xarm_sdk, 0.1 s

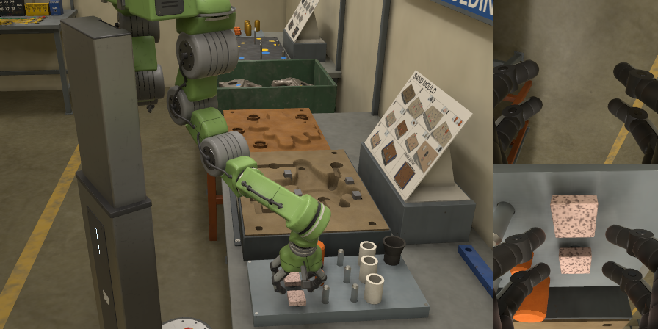R 138 -488 85, 17 32 -93, -88 48 0, 50, tips 18 -33 146, 18 33 146, -18 33 147, -18 -33 147. L 201 560 196, 0 0 -100, -95 32 0, 63, tips 18 39 147, 18 -39 147, -18 -39 147, -18 39 147. Base. Camera -530 -1279 891, 50 75 -43, 83 -56 0
right.set_servo_cartesian([137.6, -487.8, 85.5, -180.0, 21.3, -118.6])
right.set_gripper_position(337)
right.move_thumb(17.9, -32.8, 146.2)
right.move_index(18.4, 33.2, 146.2)
right.move_middle(-18.4, 32.5, 146.6)
right.move_ring(-18.4, -32.7, 146.5)
left.set_servo_cartesian([201.1, 559.6, 195.6, 179.9, 0.0, -108.5])
left.set_gripper_position(422)
left.move_thumb(18.4, 39.4, 146.6)
left.move_index(18.4, -39.3, 146.5)
left.move_middle(-18.4, -39.3, 146.5)
left.move_ring(-18.4, 39.3, 146.5)
base.move(0.0, 0.0, 0.0)

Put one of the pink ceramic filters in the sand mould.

right.set_servo_cartesian([138.0, -487.7, 80.3, -180.0, 21.3, -118.6])
right.set_gripper_position(341)
right.move_thumb(17.9, -33.5, 146.1)
right.move_index(18.4, 33.3, 146.2)
right.move_middle(-18.4, 32.1, 145.9)
right.move_ring(-18.4, -32.4, 146.3)
left.set_servo_cartesian([201.1, 559.5, 195.6, 179.9, 0.0, -108.5])
left.move_thumb(18.4, 38.8, 146.6)
left.move_index(18.4, -39.6, 146.5)
left.move_middle(-18.4, -39.2, 146.6)
left.move_ring(-18.4, 39.2, 146.6)
base.move(-0.1, 0.1, 0.0)
